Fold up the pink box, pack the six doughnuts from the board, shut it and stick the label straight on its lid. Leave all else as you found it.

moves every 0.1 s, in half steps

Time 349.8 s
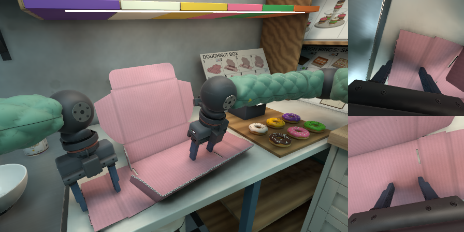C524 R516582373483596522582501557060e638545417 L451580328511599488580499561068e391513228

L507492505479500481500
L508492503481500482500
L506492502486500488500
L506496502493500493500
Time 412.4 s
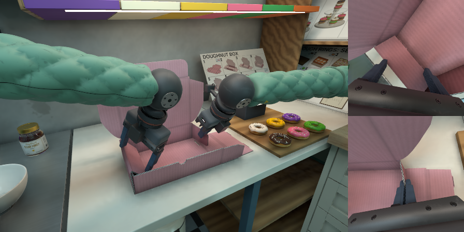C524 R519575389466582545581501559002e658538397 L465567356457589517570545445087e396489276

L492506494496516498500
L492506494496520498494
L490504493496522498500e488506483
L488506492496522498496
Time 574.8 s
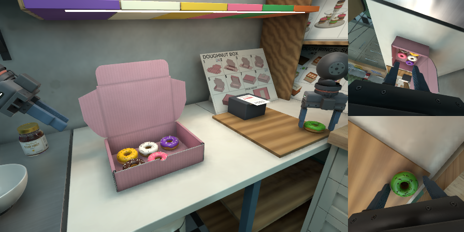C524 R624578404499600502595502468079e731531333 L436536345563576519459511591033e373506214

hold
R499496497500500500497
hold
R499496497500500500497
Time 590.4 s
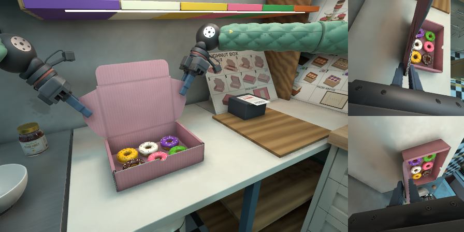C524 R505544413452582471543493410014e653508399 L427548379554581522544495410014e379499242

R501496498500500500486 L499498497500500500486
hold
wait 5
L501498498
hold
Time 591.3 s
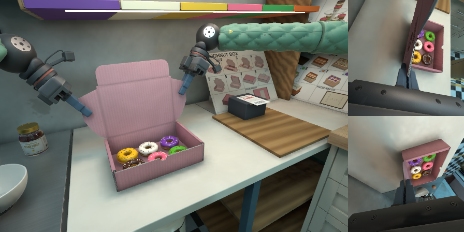C524 R505544413452582471543493410002e653508399 L427549379554581522544495410002e379499242

hold
R502496496500504500500 L502498496500496500500
R503496495500510500500 L503498495500490500500
R504496493501518498500 L504498493500484500500
R504496493501524498500 L504498493500478500500e500490491
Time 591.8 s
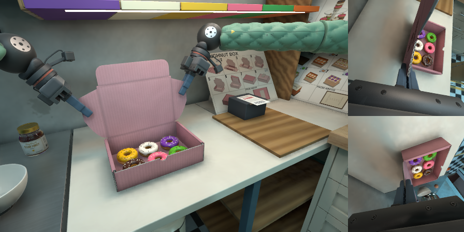C524 R505544413450583474537493407002e654507399 L427548378552582525550495413002e378499241

R504496493501526498500 L504498491499472502500
R503496490501528498500 L504498491499472502500
R503496490501530498500 L504498493499472502500
R503494490501530498500 L504498493499472502500
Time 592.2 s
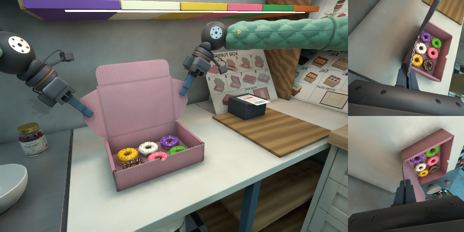C524 R506544411447584485517493402002e658505397 L428548375545582534566495425002e378494236

R502496492501528498500e496482498 L504498493499470502500
R502494492501528498500 L506498492499470502500
R500494491501528498500 L506498492498472504500e507472499
R500496491501530498500 L505498494496472503500
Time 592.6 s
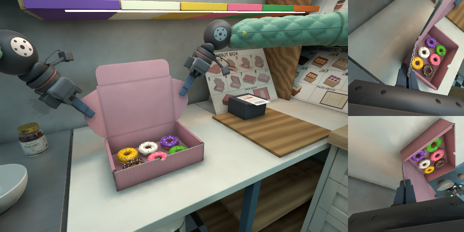C524 R506544409446584495499494400002e659501396 L429548372537583542579496438002e379489232

R500496491499530497500 L505498494496472503500
R500496491501528498500 L505498494498470504500e512466508
R498496490502528496500 L505498494498470504500
R498496490502528496500 L505498494498472504500
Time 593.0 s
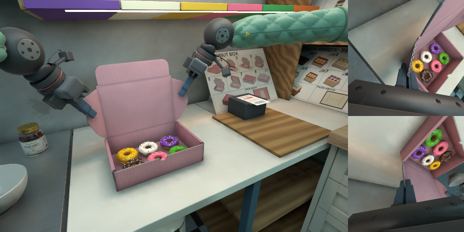C524 R506544406448585508476495403002e658497395 L432548370525584548591497458002e381482230

R499496488501528498500e479478503 L505498494496472503500
R500496491502528496500 L507498495498472504500
R498496490500528496500 L506498496496472503500e520460523
R497496492500528496500 L506498496496472503500
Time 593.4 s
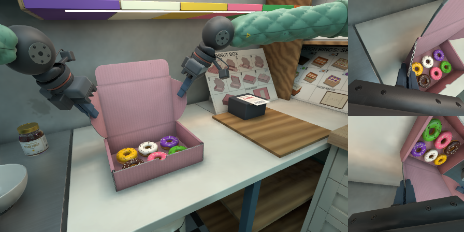C524 R506543404453586519457496410002e656492395 L434547368514584552597498477002e384474231

R499496493502528496500 L506498496498472504500
R499496493501528498500 L506498496498472504500
R499496493501528498500 L506498496498472504500
R496496494500530496500 L508498497496472503500e509496531
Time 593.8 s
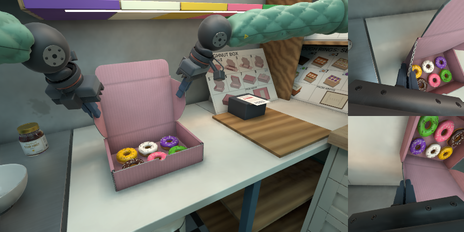C524 R505543402457586527442497419002e651489396 L437547367504585553600499494002e388467234

R496496494502530496500 L508498497496470503500e505506534
R496498494502528496500 L506498496498470504500
R496498494502528496500e459480506 L506498496498472504500
R499496493502528496500 L508498497498472504500
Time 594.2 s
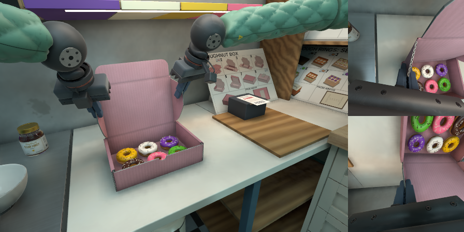C524 R504543401465587536427499432002e645485397 L440547366492585551599500515002e390465239

R499496493502528496500 L507498499498470504500
R496496494502530496500 L507498499498470504500
R496496496500530496500 L504498500496472503500
R496496496500528496500e451482505 L504498500496472503500e525482544
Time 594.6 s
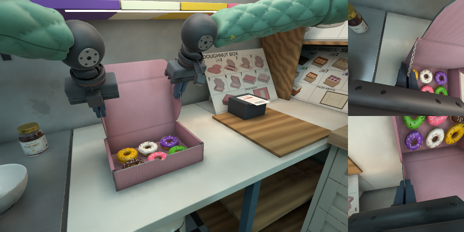C524 R502543399476587543413501450002e637481397 L444547366479586547593502536002e394461245

R496498494502528496500 L504498500498472504500
R496498494502528496500 L504500500498472504500
R496498496501524498500 L503498499498474504500
R497496496501518498500 L503498499499480502500
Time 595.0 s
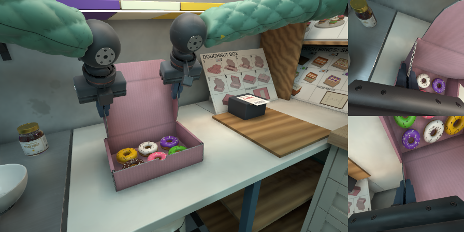C524 R501543398486587547406502467002e629478397 L447547366470586542585504553002e398456251

R502496496501510498500
hold
hold
R504496497503502499500 L498498495
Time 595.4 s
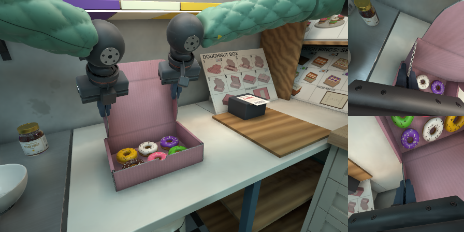C524 R500543397488587548404503471002e628477397 L447547366468586541583504556002e399456252

R504498496506502501500 L499500493503498504500e504500511
R504500491509502504500 L501500489507498504500
R505500489509502504500 L502500487509498504500
R505500489510502503500 L504500488509498504500
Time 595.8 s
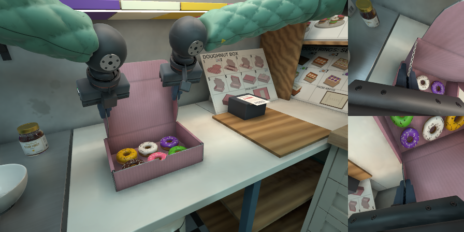C524 R501544396485584552404501471002e628477397 L448548365466582545582503556002e399455251

R507500490510502503500 L503502490509498504500
R507500490511502505500 L503502490509498504500
R507500490509500504500e493500501 L503500490509498504500
R505500489509500504500 L502502487508498506500
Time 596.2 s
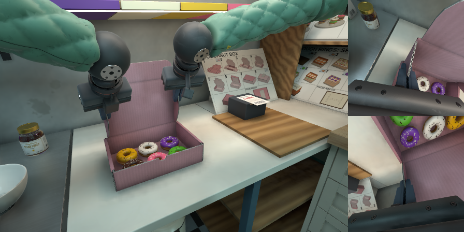C524 R502545394483580558404500471002e628477397 L449549364463578550582502557002e399456251

R504500491509502504500 L502502487508498506500
R504502491509502504500 L502502487509498504500e501508507
R505500489509502504500 L501502489509498504500
R507502490511502505500 L501502489509498504500
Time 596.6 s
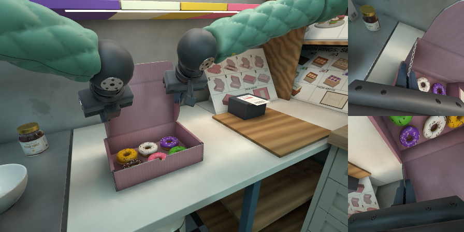C524 R503546392480574564404499471002e628477397 L449550362460573556582501557002e398456250

R507502490509502504500 L501502489509498504500
R506502492510502503500 L503502490509498504500
R506502492509502504500 L502502492509498504500
R507502490509500504500 L502502492508498506500
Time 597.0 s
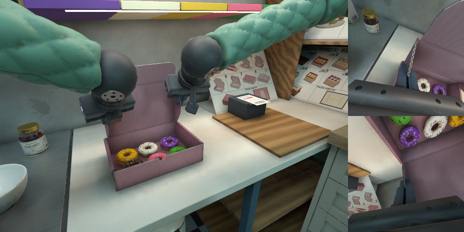C524 R503547390478569569404498471002e627477398 L450552360458567561582499557002e397458250

R507502490511500505500 L503502490509498504500e489526513
R507502490511502505500 L503502490509498504500e483536512
R505504489509502504500 L501504489509498504500e481542511
R505506489509502504500 L501506489509498504500e484540510
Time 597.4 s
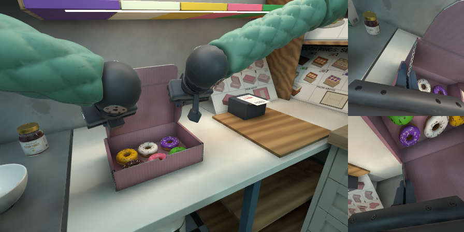C524 R504548389476564573404497471002e626478398 L451553359456562565582498557002e394463250

R504504491511500505500 L503504490509498504500
R506504492509500504500e487506503 L502504492509498504500
R506504492509500504500 L502502492508498506500
R506504492509502504500 L503502490508500506500
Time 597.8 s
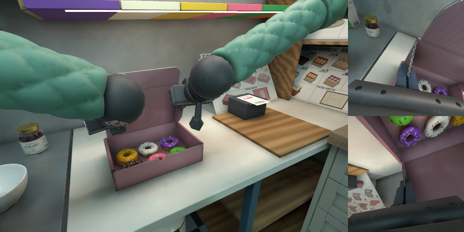C524 R505550387473557578405496470002e625478398 L451555358454555570582497557002e393466251

R506506492509502504500 L503504490509500504500
R506504492509500504500 L502504492509498504500
R507504490509500504500 L502504492509498504500
R507504490509500504500 L502504492508500506500
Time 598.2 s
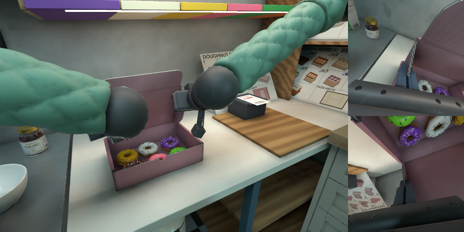C524 R506551386471551581405495470002e623480399 L452557357452548574583496556002e392470252

R506504492511500505500 L500504491508500506500
R506506492511500505500 L500504491508500506500
R506506492510500503500e487510505 L501504494508500506500e487538507
R506506492510498503500 L501504494508500506500e484548505
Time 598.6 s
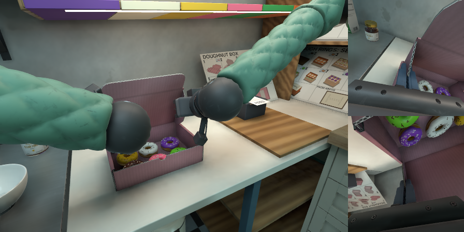C524 R507553385469545584405494468002e621481400 L452559356452542577584496555002e390474253

R506506492510498503500 L500506491509500504500e482548505
R506506492511498505500 L500504491508500506500
R506506492509498504500 L499504493508500506500
R505506494510498503500 L501506494508502506500
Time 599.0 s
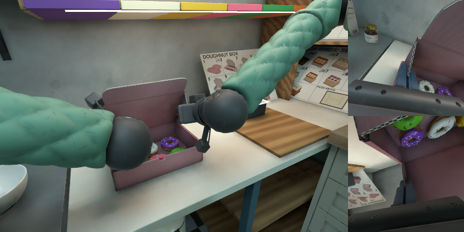C524 R507555383466537586406495466002e620482400 L452561355451535580585496553002e388480254

R505506494510498503500 L502504492508502506500e489536504
R506506492510498503500 L502504492508502506500e487544503
R505506494510498503500 L502506492508502506500e486546502
R505506494510498503500 L501504494508502506500e488544501
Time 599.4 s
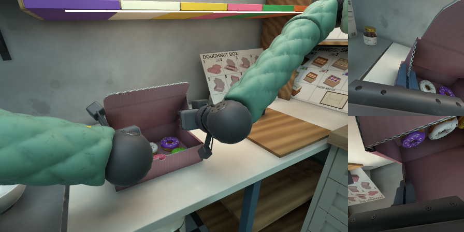C524 R508557382464530588407496463002e618484401 L452563354452527583586497551002e385487253

R504506493510498503500e474492498 L501504494507502508500
R504508493512498504500e452454485 L501504494508502506500
R504506493510498503500e435424474 L501504494508502506500e494530504
R504506493510498503500e418410462 L499506493508502506500e490542502
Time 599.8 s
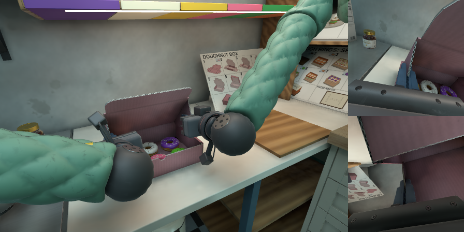C524 R509559382462522590408497461002e610475398 L452565353452520585587498549002e384492253

R503506495510498503500e405406453 L499506493508502506500e487546498
R504506496510500503500e399414448 L499508493508502506500e488550496
R504506496510500503500e410436453 L501506494508502506500
R504504496510500503500e427466466 L500506496506500505500
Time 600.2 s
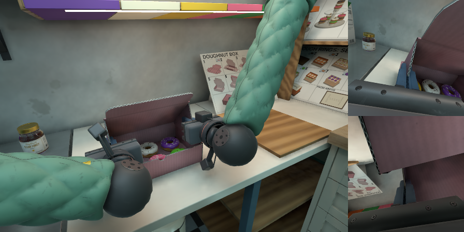C524 R509561381460514590409498459002e591456387 L451567352453511588588499547002e382500253

Re453486481 L504504497504500504500
R505498498502502501500
hold
hold
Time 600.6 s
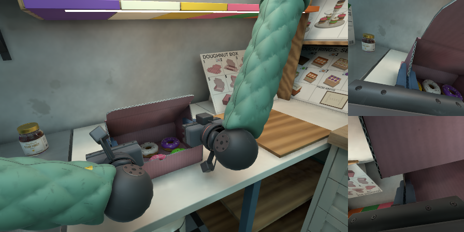C524 R509561381460513591408499460002e585454385 L451568353453509588588500547002e382501253

R503496499500502500524
hold
hold
hold
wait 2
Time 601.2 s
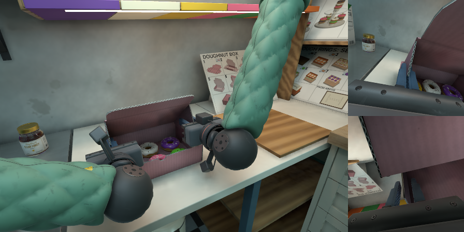C524 R509561381461513591408499460026e585454385 L451568352453509588588500547002e382501253

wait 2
L500500500
L498500504 B498500500
L496500509 B495500500
L496498512 B493501500
L495498515 B491501500
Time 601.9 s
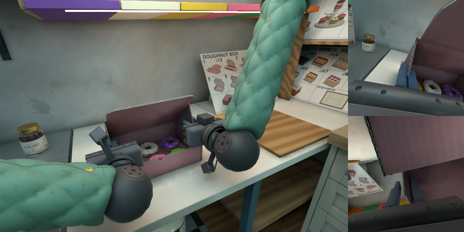C524 R510561379461513591408499460026e585454383 L451568353453509588588500547002e382502252

L491498518 B489501500
L489500522 B487500500
L488498523 B486501500
L489498526e505500509 B485501500
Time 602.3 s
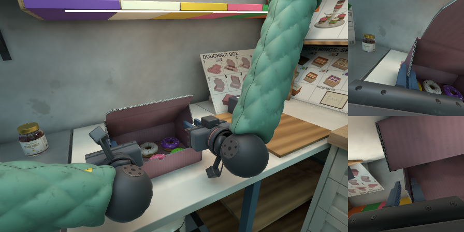C524 R512561374461513591408499460026e588454379 L451568353453509588588500547002e385502247

L488498525 B484501500
L488500528 B484501500
L489498526e504502511 B484501500
L488498528 B484501500
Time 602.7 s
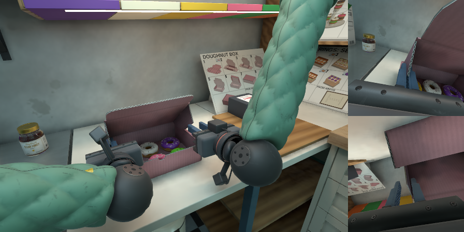C524 R516561369461513591408499460026e592454373 L451568353453509588588500548002e389502242

L490498524 B485501500
L491498522e504502511 B486501500
L490498520 B487501500
L494498517 B489501500
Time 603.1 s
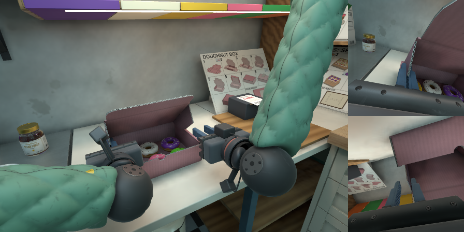C524 R518561363461513591408499460026e594454367 L451568353453509588588500548002e392501238

L496498513 B491500500
L497498510e504502511 B493500500
L499498506 B496500500
hold
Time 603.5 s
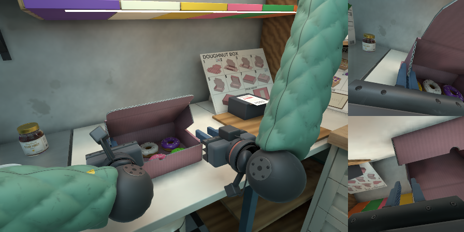C524 R520561361461513591408499460026e595454365 L451568352453510588588500548002e394501237

hold
hold
hold
L503496499500500500500
R503496499500500500504
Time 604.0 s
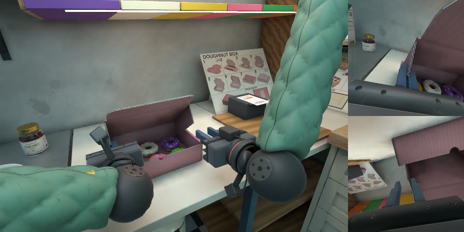C524 R520561361461513591408499460026e596454365 L451568352453509588588500548002e394501237

R501494498500496496500
R502488496498492490500e520486496
R501480494497488483500e540474491
R499474493496484476500e555464485
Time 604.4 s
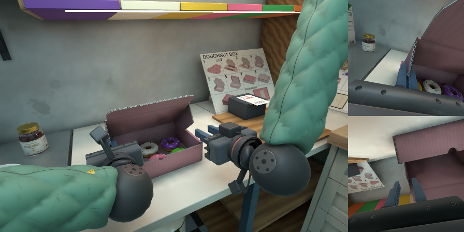C524 R520559361457516589410505456030e600450363 L451568353453509588588500547002e394501237

R497474492495480471500e563460482
R497472492495478471504e572468486
R497474492494480472500e576482495
R497474492495480471500e580492497 L503498499
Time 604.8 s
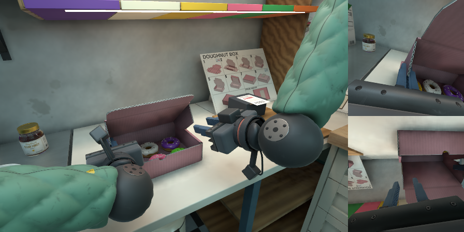C524 R519553360450529581420521443034e614442360 L451568352453510588588500548002e394501237

R496474491495480471500e576494495
R493474487494478472500e568494494
R487468487495480473500e554490491
R480464486496480471505e540486486
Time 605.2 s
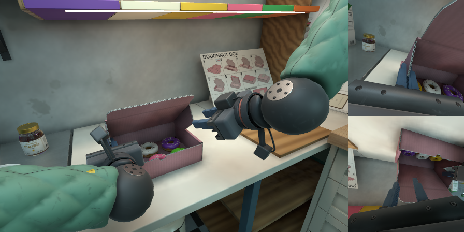C524 R517547358446543572436534432034e629439357 L451568352453510588588500548002e394501237

R477464484495480470500e530486484
R474464480495480470500e520484483
R474464480494480472497e511482483
R476462481494480472500e506480483
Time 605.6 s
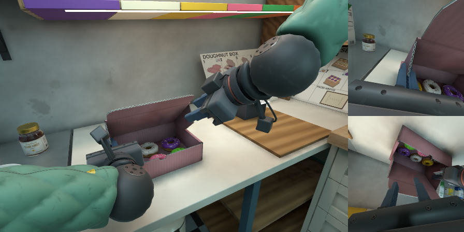C524 R511539355447557563455543422039e635434352 L451568352453509588588500548002e394501237

R478460482495480473500e503482486
R477460480496478471500e497484487
R478462480495478471500e491490491
R477462484495480471500e487496498
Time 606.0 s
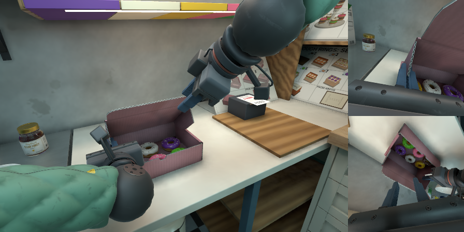C524 R507531353451568554474547416036e636430348 L451568352453510588588500548002e394501237

R469468491495480471500e474510512
R459476497495480471500e461522525
R451480500494480472500
R449482504495480473500
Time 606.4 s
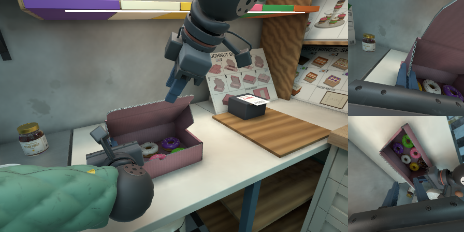C524 R497525352461581543499546411036e630431349 L451568353453509588588500548002e394501237

R447480503496478471500
R447482503496478471500
R446482505496480471500
R449488508495480471503
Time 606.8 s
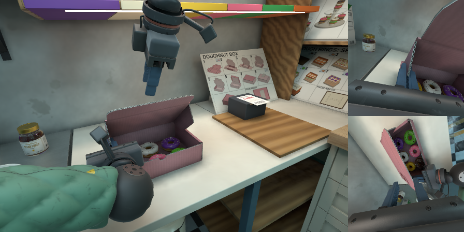C524 R486521354471589536519543412036e616431350 L451568352453509588588500548002e394501237

R450506515495482475500
R454526524497484479504
R464532527497488483500
R474528521499492488500
